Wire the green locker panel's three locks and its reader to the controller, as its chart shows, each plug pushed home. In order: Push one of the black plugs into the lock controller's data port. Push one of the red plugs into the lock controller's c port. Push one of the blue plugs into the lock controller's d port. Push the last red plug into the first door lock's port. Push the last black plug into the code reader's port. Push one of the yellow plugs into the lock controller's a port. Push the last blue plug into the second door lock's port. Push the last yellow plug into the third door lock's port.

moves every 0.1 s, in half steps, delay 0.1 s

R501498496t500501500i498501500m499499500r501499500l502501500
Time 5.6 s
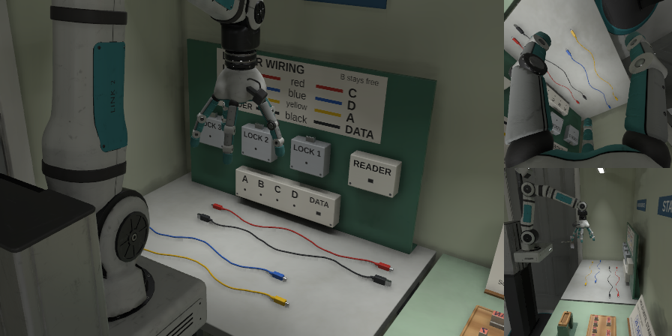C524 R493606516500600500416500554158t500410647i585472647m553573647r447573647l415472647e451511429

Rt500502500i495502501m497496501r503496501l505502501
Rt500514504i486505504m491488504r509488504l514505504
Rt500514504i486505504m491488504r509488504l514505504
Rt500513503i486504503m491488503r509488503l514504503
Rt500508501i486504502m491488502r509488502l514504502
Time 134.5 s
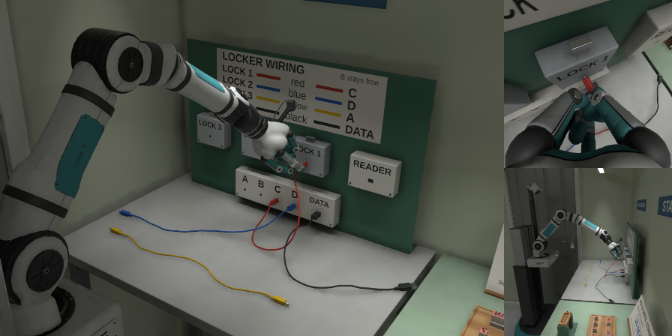C524 R529648586567569528480553418019t500519622i479506582m509515651r493514649l511513600e438561491

R514496514
R514496514
hold
hold
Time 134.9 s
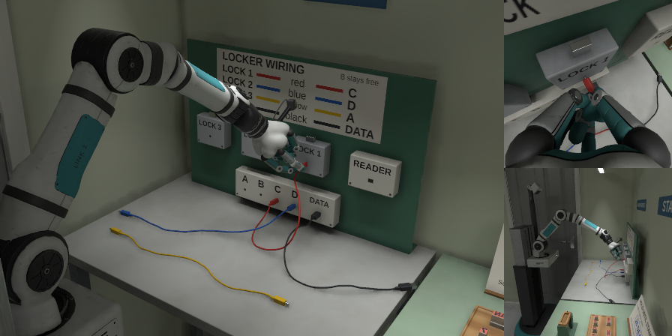C524 R529648586567569527479553418022t500520621i479506582m509517651r493516649l511513601e438561492

hold
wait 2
R511496515
R513496516
R513496516
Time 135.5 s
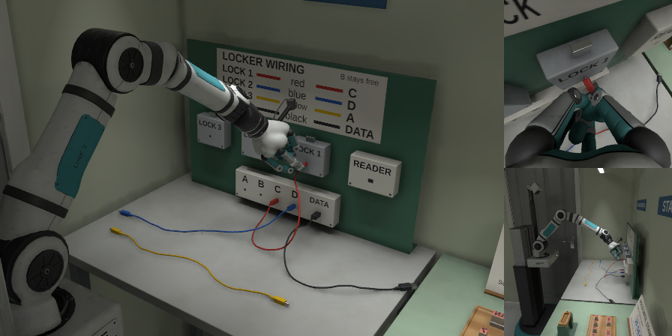C524 R529648586567569527479553418022t500519622i479506582m509517652r493516649l511513601e438561492

R513496516
hold
hold
hold
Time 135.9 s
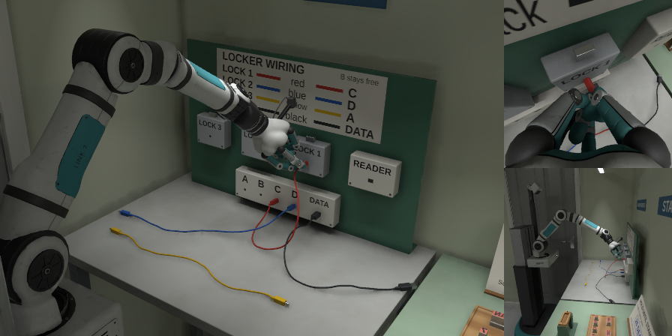C524 R529647587567569527480553418021t500520622i479506582m510516651r493515649l511513601e438561492

hold
hold
R507500503
R502500494
R502500494
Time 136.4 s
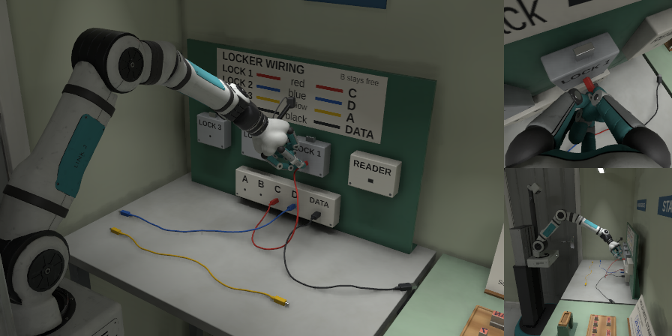C524 R529647586567568528480553418017t500520621i479506582m510513651r493512648l511513601e438560491

Rt500507489m494493496r505495497
Rm495495497r505497498
Rt500507488
Rt500507487m504505500r496505500
Rt500508486
Rt500508484m504505500
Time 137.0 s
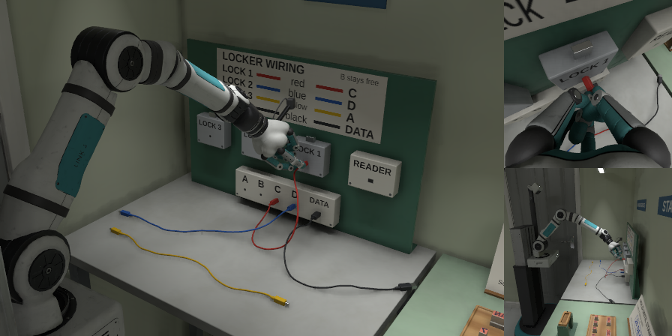C524 R529647586567568529480554418017t500519622i479506582m510513650r493512648l511513601e438560491

Rt500508485m504505500r496504500
Rt500507489m502503501r496505500
Rt500507489m501502500r496505500
Rm501502499r497504500
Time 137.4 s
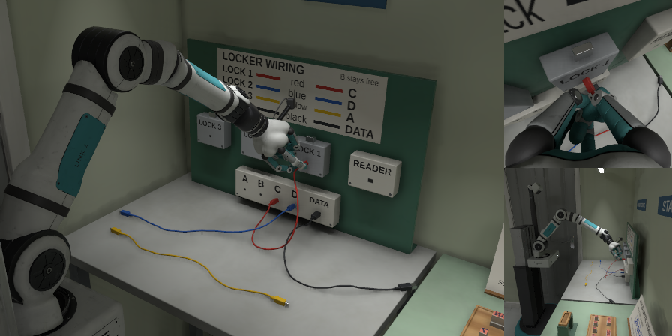C524 R529647587568568529481554418027t500520621i479506582m514519650r488517648l511513600e438560491

Rm503504499r498502499
Rt500508487
Rt500508486m501502499
Rt500508484m500500498
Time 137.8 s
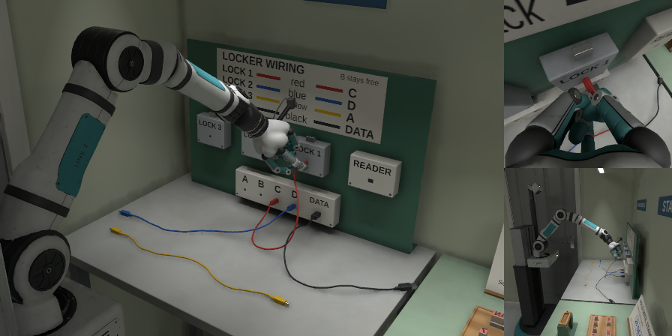C524 R529647587568568529481554418032t500519622i479506582m516522650r485521647l511513600e438560491

Rt500508485m499499498
Rt500507488m499499498
Rt500507489
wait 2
R501498496t500508487
Rt500508486
Rt500508484
Rt500508485
